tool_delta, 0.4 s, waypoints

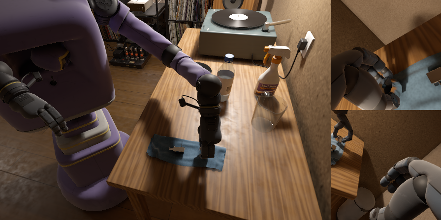R -320 395 355, 28 94 -19, 76 -34 -55, 41, tips 17 12 106, 26 68 106, 7 68 106. L 101 523 361, -2 100 -2, -7 2 100, 27, tips 17 -18 106, 26 -61 107, 7 -61 107. Camera 566, -3 69 72, 100 4 0

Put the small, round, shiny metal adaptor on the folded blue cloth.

R500500500500500500501t500500500i500500500m500500500 L500500516500500500485t500489498i500508498m500504499
